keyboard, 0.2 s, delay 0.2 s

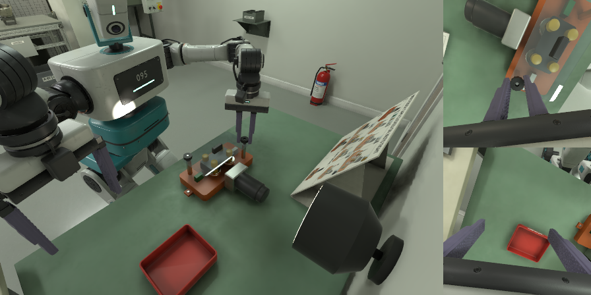R -254 353 239, 0 100 0, 45 0 89, 128. L 74 459 601, 0 100 -1, -98 0 18, 27. Base. Camera 575, -1 64 77, 100 1 0

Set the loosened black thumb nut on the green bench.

L> d1 w1 q24 x3
